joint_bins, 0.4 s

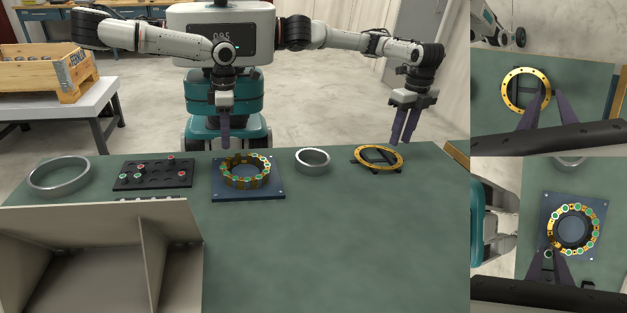R joints 105 12 -101 116 -80 77 10, 306 3 958, 0 -1 -100, 100 3 0, 21. L joints 123 110 -117 111 81 -98 19, 277 546 928, 0 0 -100, -28 96 0, 34. Torso joints 381. Base. Camera 1078 24 1405, -84 1 -55, 2 100 -2

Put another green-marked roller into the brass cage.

123 97 130 103 128 128 135 0 128 128 128 128 128 128 128 68 128 128 128 128
